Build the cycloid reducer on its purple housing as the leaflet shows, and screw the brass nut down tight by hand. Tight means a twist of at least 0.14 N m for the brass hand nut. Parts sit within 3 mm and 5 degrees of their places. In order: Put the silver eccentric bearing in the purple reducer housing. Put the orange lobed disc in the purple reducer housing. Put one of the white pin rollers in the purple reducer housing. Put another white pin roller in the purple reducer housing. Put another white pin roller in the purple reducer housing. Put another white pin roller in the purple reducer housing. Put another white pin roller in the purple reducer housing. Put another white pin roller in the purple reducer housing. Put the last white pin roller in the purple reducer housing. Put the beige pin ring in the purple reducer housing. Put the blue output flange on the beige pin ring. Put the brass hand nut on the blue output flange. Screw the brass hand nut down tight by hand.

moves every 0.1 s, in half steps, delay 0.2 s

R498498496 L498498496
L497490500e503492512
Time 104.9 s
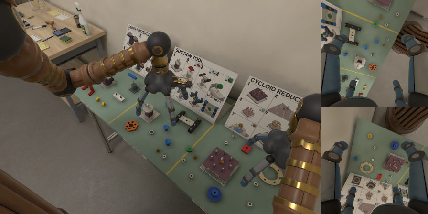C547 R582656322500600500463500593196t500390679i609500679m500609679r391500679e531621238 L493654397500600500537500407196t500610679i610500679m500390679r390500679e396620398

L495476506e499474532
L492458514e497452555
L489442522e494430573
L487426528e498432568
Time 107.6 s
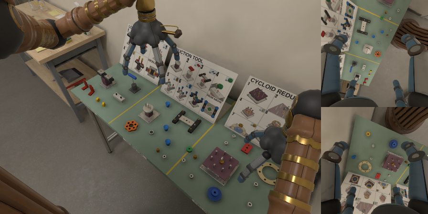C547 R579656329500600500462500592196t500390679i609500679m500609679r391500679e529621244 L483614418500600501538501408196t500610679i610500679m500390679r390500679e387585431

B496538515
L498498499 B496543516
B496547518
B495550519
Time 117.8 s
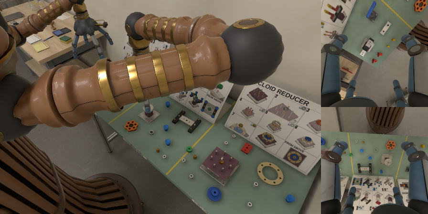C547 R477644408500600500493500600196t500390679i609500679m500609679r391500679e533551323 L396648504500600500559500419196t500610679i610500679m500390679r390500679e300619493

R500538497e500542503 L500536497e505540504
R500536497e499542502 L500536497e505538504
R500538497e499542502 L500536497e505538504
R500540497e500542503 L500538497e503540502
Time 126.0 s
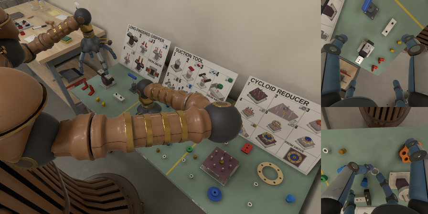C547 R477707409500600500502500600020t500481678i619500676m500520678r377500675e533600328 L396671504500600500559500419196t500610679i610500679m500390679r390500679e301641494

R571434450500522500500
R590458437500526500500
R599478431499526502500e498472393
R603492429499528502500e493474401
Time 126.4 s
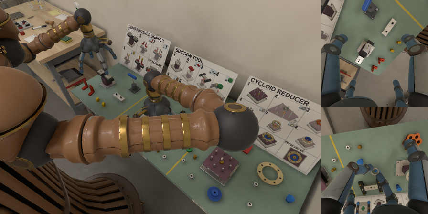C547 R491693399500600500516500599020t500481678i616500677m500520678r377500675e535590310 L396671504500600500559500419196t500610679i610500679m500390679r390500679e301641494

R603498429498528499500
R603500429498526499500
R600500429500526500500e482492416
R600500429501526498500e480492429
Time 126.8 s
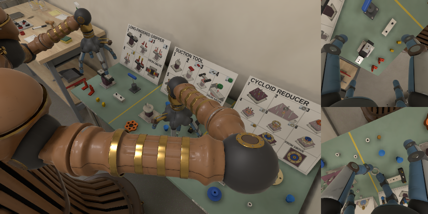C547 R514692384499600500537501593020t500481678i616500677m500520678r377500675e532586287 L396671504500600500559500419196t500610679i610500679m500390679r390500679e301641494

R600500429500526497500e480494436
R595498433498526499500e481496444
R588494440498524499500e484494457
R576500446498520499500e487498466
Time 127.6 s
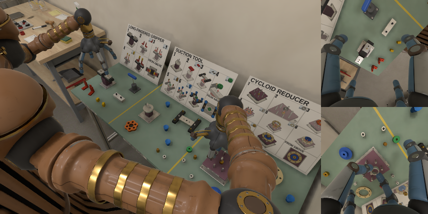C547 R552693358499600500566501575020t500481678i616500677m500520678r377500675e524584264 L396670504500600500559500419196t500610679i610500679m500390679r390500679e301641494

R528506478500508500500
R517508487
R506508495
R501504498500500497500
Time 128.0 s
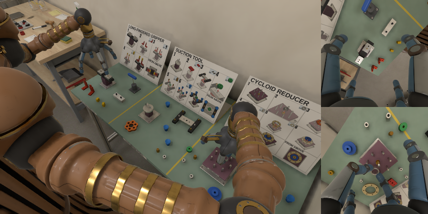C547 R559694353499600500570501571020t500481678i616500677m500520678r377500675e524585263 L396671504500600500559500419196t500610679i610500679m500390679r390500679e301641494

R498500499
hold
hold
hold
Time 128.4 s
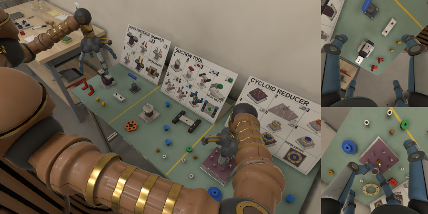C547 R560695353500600500570500571020t500481678i616500677m500520678r377500675e524586263 L396671504500600500559500419196t500610679i610500679m500390679r390500679e301641494

hold
hold
hold
R499498502
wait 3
R497498500
R495500504
R493502507
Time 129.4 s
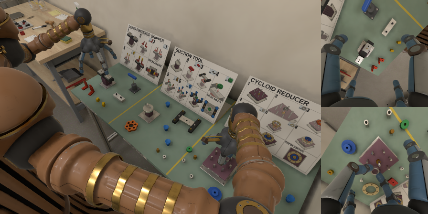C547 R560695353500600500570500571020t500481678i616500677m500520678r377500675e524586263 L396671504500600500559500419196t500610679i610500679m500390679r390500679e301641494

R493502507500498500500
R494500508
R495500506
R494502505
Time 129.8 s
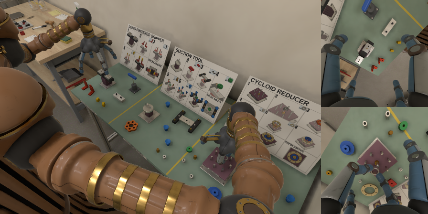C547 R558696355500600500570501572020t500481678i616500677m500520678r377500675e525586264 L396671504500600500559500419196t500610679i610500679m500390679r390500679e301641494

R493502507503498500500
R495504506
R497506500500500500500
R498508499
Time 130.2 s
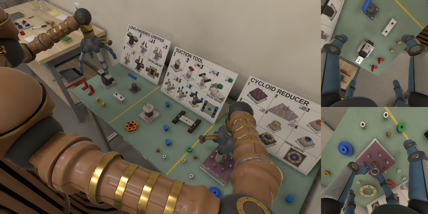C547 R558697357500600501569500572020t500481678i616500677m500520678r377500675e525588265 L396671504500600500559500419196t500610679i610500679m500390679r390500679e301641494

R498510499
R498510499
R498508499
R498508499
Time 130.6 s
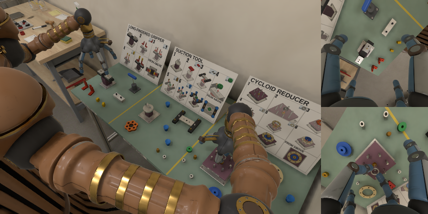C547 R558699357500600500569500572020t500481678i616500677m500520678r377500675e525589265 L396671504500600500559500419196t500610679i610500679m500390679r390500679e301641494

R498508499e504500508
R498508499
R498508499
R498508499
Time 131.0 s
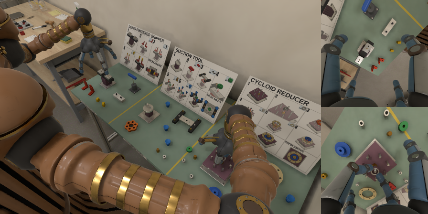C547 R558701357500600500569500572020t500481678i616500677m500520678r377500675e525590266 L396671504500600500559500419196t500610679i610500679m500390679r390500679e301641494

R498510499
R498510499
R498508499
R498508496
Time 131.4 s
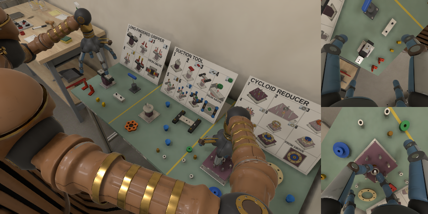C547 R558704357500600500569500572020t500481678i616500677m500520678r377500675e525591266 L396671504500600500559500419196t500610679i610500679m500390679r390500679e301641494

R498510496
R498510499
R498508499
R498508499
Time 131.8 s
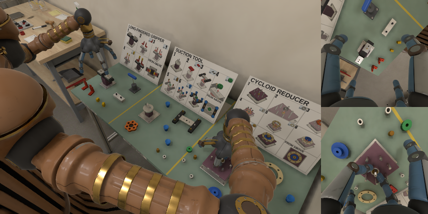C547 R558706357500600500569500572020t500481678i616500677m500520678r377500675e526593267 L396671504500600500559500419196t500610679i610500679m500390679r390500679e301641494

R498510499m501489495r494500497
R498506499t500504498m501495498r497500498
R498502499t500499500m501500500r501500500
Rm500501500r504500503
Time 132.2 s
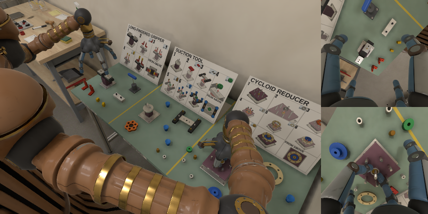C547 R558708357500600500569500572021t500481678i616500677m499521679r374500673e526594267 L396671504500600500559500419196t500610679i610500679m500390679r390500679e301641494

Rt500498500m500502500r501500501
Rt500498500
Rt500496500i504500498m501504500r497500498
Rt500493500i517500491m501506500r489500493
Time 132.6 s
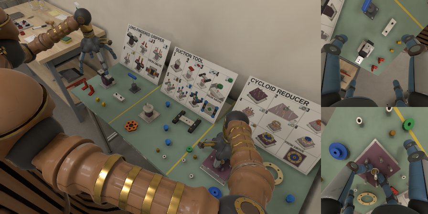C547 R558708357500600500569500572025t500478679i616500677m499522679r376500674e526594267 L396671504500600500559500419196t500610679i610500679m500390679r390500679e301641494

Rt500493500i523500486m501507500r484500488
Rt500494500i520500486m501506500r486500490
Rt500498500i512500491m501503500
Ri510500492r487500489
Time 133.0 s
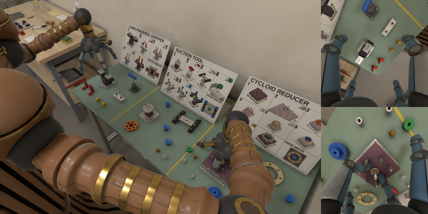C547 R558708357500600500569500572039t500471678i636500665m500529678r367500668e526595267 L396671504500600500559500419196t500610679i610500679m500390679r390500679e301641494

Rt500503499i505500496m500495498r490500491
Rt500507497i496500503m500490496r495500496
Rt500508497i492500506m500487495r503500502
Ri492500506m500491496r506500504
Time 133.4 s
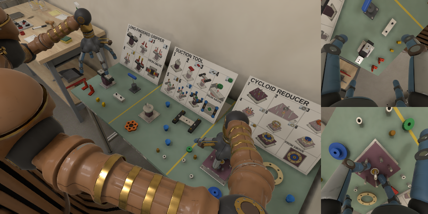C547 R558708357500600500569500572033t500473677i643500660m500526677r360500663e526595267 L396671504500600500559500419196t500610679i610500679m500390679r390500679e301641494

R498488499t500503499i492500506r507500505
R498470499t500493503i508500493m501510504r489500491
R494448501t500487504i510500492m501518506e502466501
R486430505500498500500t500482503m500521505e500454500
